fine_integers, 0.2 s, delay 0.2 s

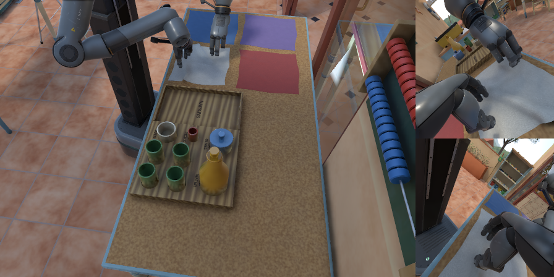R 263 -96 46, -1 -2 -100, -25 97 -2, 43, tips 16 17 124, 26 76 125, 6 76 125, -13 40 67. L 365 27 48, -1 1 -100, -27 96 2, 43, tips 17 -17 124, 26 -77 125, 6 -77 124, -13 -41 66. Base. Camera 736 -952 836, -22 54 -81, 92 39 0
26311,-9633,4599,3945,-31047,354,4320,1635,1669,12358,2622,7641,12479,560,7637,12498,-1311,4032,6695,36460,2736,4791,4188,-31012,-234,4270,1657,-1747,12367,2626,-7683,12495,560,-7652,12430,-1315,-4067,6630,0,0,0

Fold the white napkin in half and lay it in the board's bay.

25767,-6541,4103,3956,-31126,202,4362,1647,1668,12360,2657,7682,12484,560,7630,12502,-1315,4032,6704,39922,-1001,4273,4216,-31053,-207,4310,1664,-1727,12368,2652,-7675,12498,560,-7659,12427,-1319,-4066,6640,5,0,-4
